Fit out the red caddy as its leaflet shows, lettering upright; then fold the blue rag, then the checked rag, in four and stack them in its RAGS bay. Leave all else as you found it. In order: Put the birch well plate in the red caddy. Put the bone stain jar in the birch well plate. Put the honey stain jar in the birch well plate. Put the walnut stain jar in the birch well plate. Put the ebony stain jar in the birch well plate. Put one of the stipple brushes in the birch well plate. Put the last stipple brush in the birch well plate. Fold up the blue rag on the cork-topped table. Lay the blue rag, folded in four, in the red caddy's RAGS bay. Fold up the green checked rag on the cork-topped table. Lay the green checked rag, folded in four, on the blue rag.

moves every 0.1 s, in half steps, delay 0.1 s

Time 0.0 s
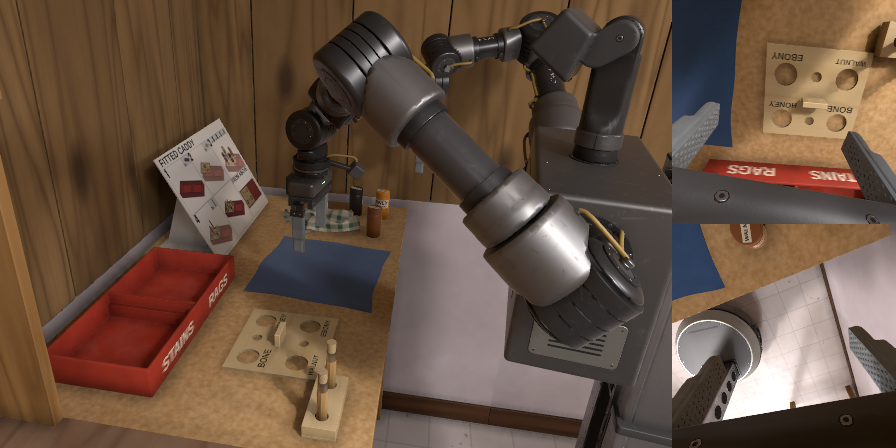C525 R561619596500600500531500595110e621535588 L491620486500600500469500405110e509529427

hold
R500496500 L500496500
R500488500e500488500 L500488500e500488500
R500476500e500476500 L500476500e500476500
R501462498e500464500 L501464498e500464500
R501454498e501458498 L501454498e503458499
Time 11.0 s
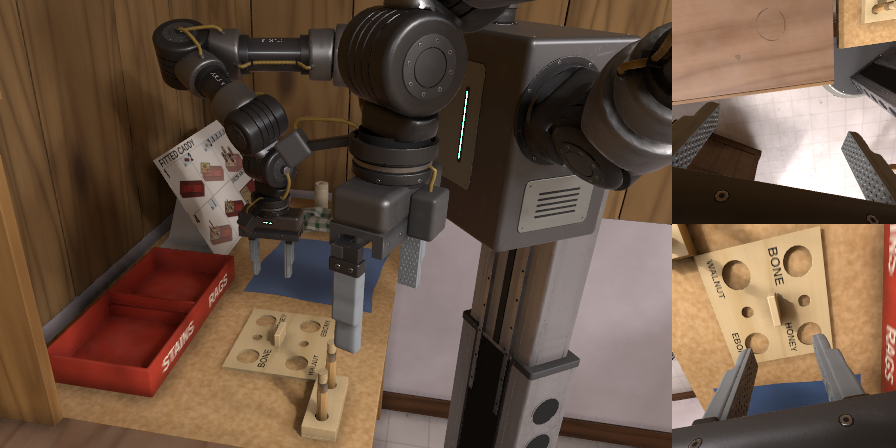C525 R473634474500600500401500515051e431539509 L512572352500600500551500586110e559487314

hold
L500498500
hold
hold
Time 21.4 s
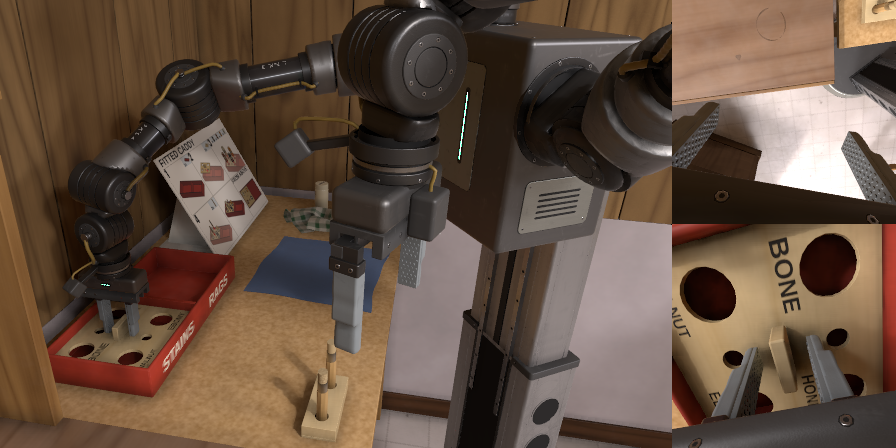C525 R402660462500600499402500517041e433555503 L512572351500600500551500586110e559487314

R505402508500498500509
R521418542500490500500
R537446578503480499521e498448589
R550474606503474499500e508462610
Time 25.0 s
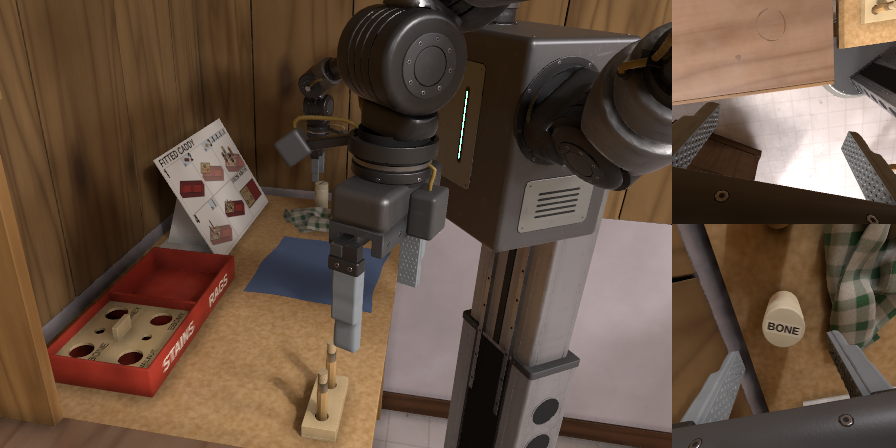C525 R490647647500600500483500401075e524544607 L512571352500600500552500586110e559487314

hold
hold
hold
R503502499500492500503
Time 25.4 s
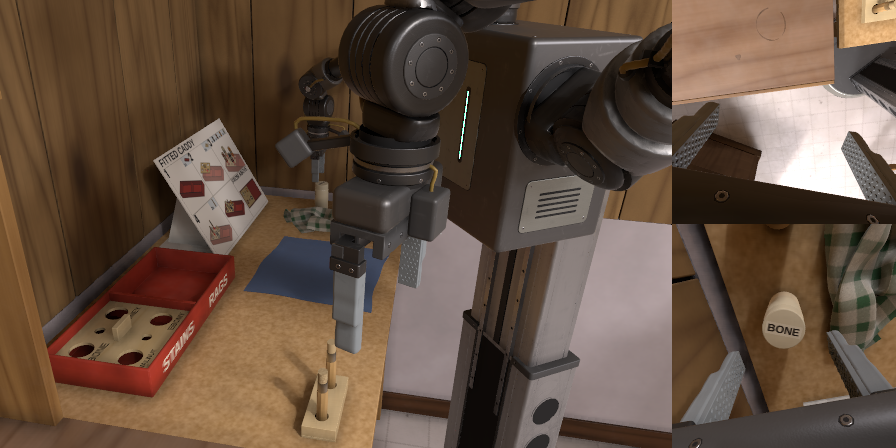C525 R490647646500600500483500401075e524544607 L512572352500600500551500586110e559487314

R505504498499484502493
R510506497499476502500
R511506498500472500485
R510508497500470500500
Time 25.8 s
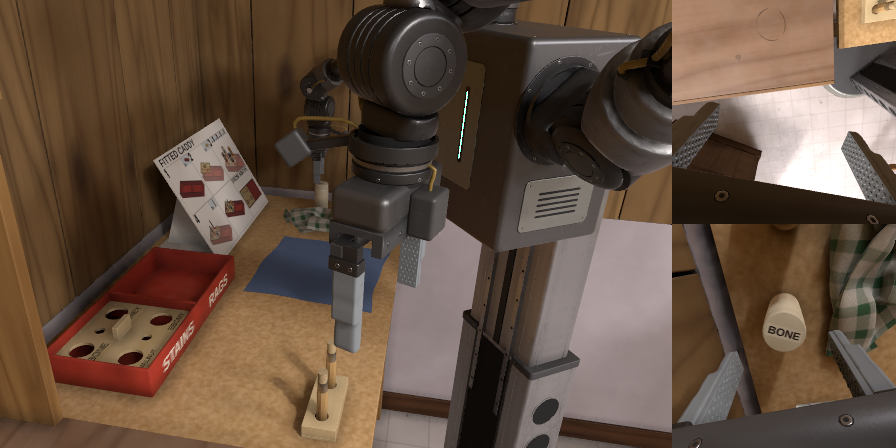C525 R491648646500600500493500400075e525544607 L512571352500600500551500586110e559487314

R506514496500472500500
R507526498500482500500
R504538500500492500500
R504542500
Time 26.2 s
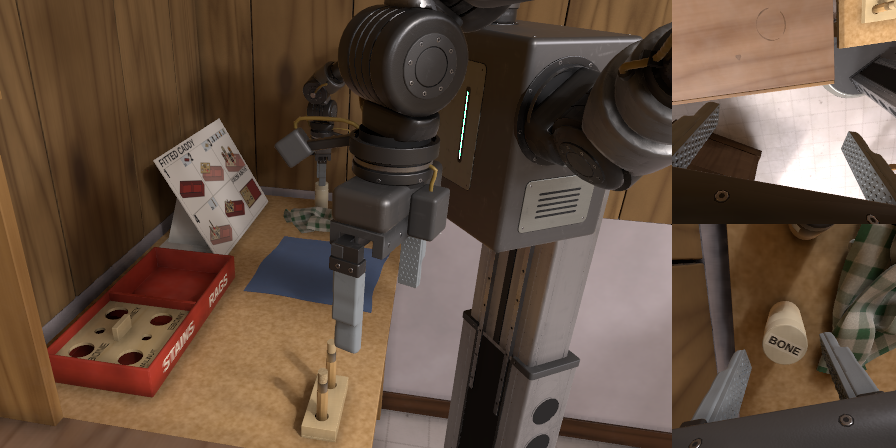C525 R493651645500600500512500401063e525544607 L512571352500600500551500586110e559487314

R503538499
R500522500500500500500
hold
R500500500
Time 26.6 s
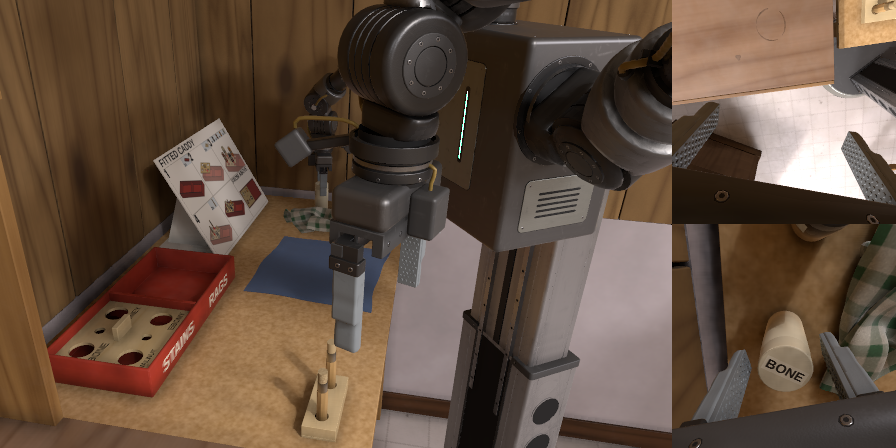C525 R493659645500600500513500401063e522548606 L512571352500600500551500586110e559487314

hold
R501500498500500500460
R500500500500500500460
R500500500500500500460
